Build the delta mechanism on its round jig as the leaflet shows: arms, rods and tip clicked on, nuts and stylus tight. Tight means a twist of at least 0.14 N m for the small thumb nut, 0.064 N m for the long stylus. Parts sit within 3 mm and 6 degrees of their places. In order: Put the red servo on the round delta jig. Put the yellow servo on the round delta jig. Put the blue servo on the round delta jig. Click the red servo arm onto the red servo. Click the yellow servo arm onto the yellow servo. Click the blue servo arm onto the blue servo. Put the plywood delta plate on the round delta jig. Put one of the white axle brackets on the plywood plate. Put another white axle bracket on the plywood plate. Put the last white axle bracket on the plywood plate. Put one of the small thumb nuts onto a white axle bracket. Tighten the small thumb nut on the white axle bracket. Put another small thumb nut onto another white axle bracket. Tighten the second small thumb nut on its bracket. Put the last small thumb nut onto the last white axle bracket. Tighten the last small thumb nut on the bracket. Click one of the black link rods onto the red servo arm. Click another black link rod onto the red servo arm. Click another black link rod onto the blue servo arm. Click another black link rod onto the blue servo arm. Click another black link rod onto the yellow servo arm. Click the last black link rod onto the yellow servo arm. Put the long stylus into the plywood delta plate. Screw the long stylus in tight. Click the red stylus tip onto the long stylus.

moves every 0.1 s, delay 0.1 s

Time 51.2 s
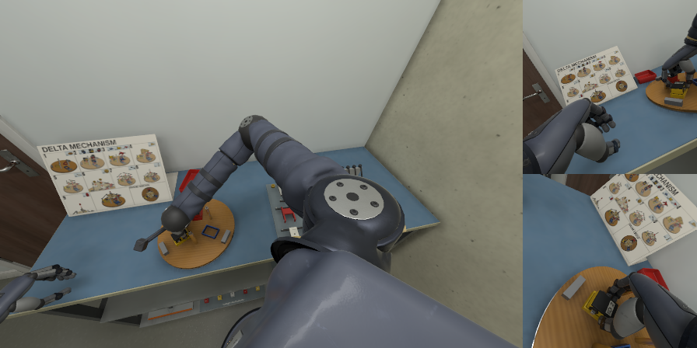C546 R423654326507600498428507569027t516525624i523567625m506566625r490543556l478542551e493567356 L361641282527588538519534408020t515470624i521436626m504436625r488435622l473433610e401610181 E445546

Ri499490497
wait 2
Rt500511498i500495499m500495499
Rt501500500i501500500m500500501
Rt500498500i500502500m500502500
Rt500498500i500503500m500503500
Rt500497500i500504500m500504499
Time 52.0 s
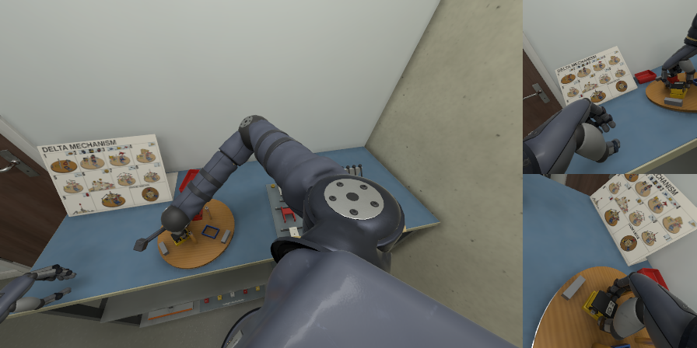C546 R423654326507600498428507569031t516523624i523569625m507568625r490543556l478542551e492567356 L360641282527588538519534408020t515470624i521436626m504436625r488435622l473433610e401610181 E445546

Rt500495500i500506500m500506500r500499502l500499501
Rt499495500m500505500r500497503l500498505
Rt499497500i500503500r500498506l500499504
Ri501501500m499502500r500499504l501498504
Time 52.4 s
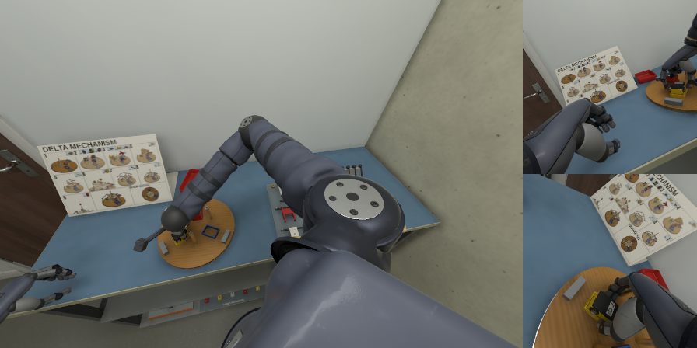C546 R422654326507600498428507569042t516518624i523575625m507574625r490540558l478540553e493567356 L361641282527588538519534408020t515470624i521436626m504436625r488435622l473433610e401610181 E445546

Rr500500503l501499504
Rr500500502l501499504
Rt500501500r500500502
Rr500500502
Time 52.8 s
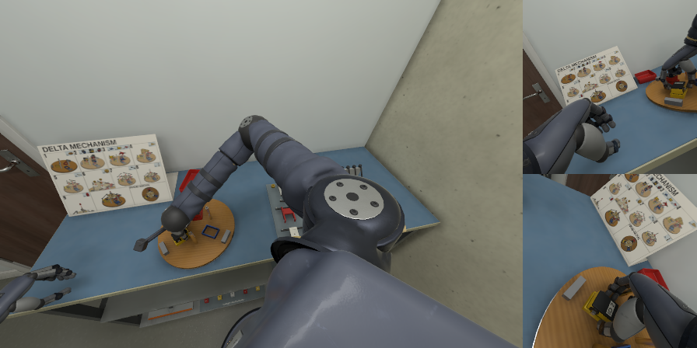C546 R423654326507600498428507569043t515518624i524576625m506575625r490540563l479539558e493567356 L361641282527588538519534408020t515470624i521436626m504436625r488435622l473433610e401610181 E445546

Rr500500502l500500501
Rr500500502
R500494500r500500502e498494500
R500483500e500487502
R502468500500500499500e504480504
R504455501499501498500e509474506
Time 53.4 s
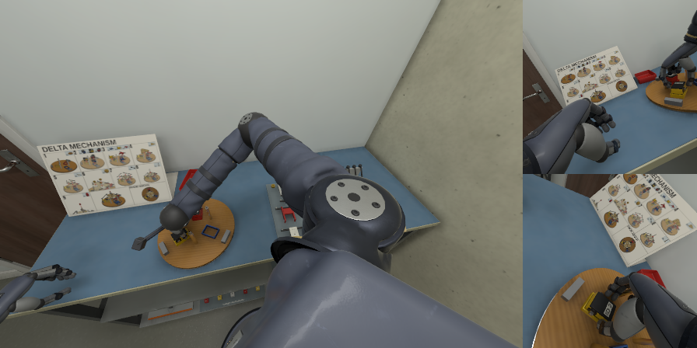C546 R423651326507600498428506569042t516518624i524576625m506575625r490540566l479539559e493564357 L361641282527588538519534408020t515470624i521436626m504436625r488435622l473433610e401610181 E445546

R515454504497503497500e519472509
R533465509495506495500
R545478512494507495500
R552490514494507495500
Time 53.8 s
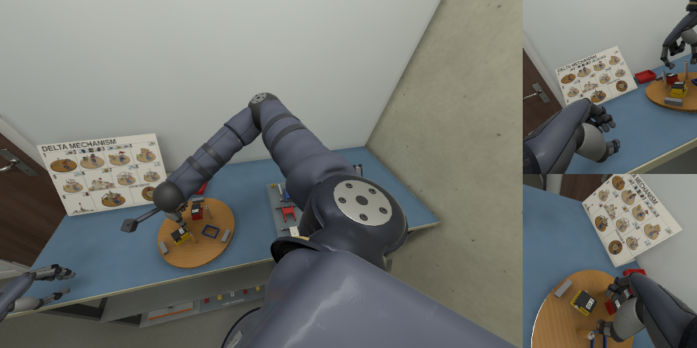C546 R430633328511599494432512572042t516518624i524576625m506576625r490540566l479539559e502553361 L361641282527588538519534408020t515470624i521436626m504436625r488435622l473433610e401610181 E445546

R554498514495507495500
R555503514495507496500e556500503
R554504514495507497500e560498499
R554504514496507497500
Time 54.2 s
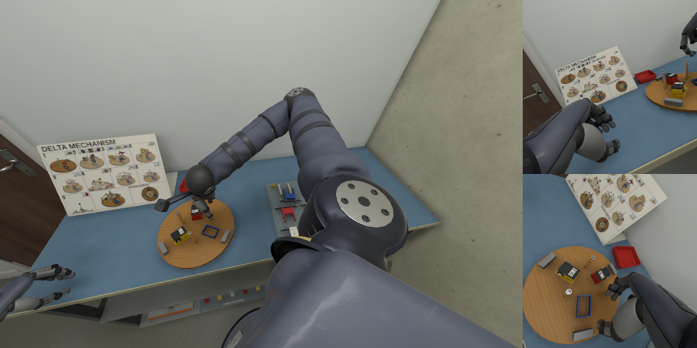C546 R453631334516598484441522577042t516518624i524576625m506576625r490540566l479539559e525552364 L361641282527588538519534408020t515470624i521436626m504436625r488435622l473433610e401610181 E445546

R554504513496506497500
R554504513496506497500
R554504514497507498500
R554504514498507498500
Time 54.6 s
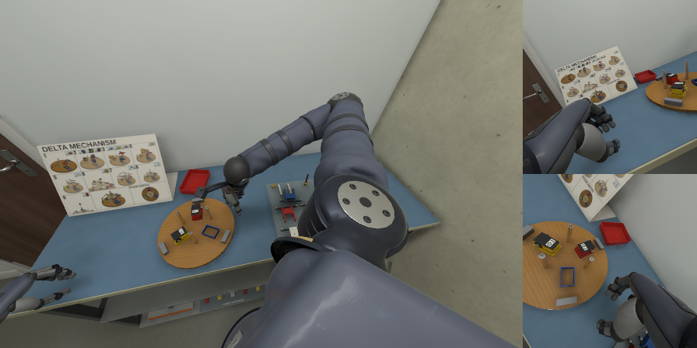C546 R476633340517596477449529581042t516518624i524576625m506576625r490540566l479539559e553554359 L361641282527588538519534408020t515470624i521436626m504436625r488435622l473433610e401610181 E445546

R555504513498507498500
R555503513498507499500
R554503513499507500500e554505448
R554504513500506500500e546505445
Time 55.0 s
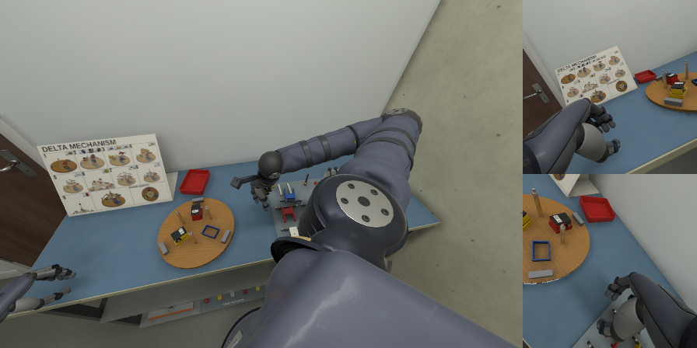C546 R500634345516595472459533585042t516518624i524576625m506576625r490540566l479539559e581557342 L361641282527588538519534408020t515470624i521436626m504436625r488435622l473433610e401610181 E445546

R555504513500506500500e538502444
R555504513500507500500e533496445
R555504513501507500500e525493449
R554503513502507500500e519491453
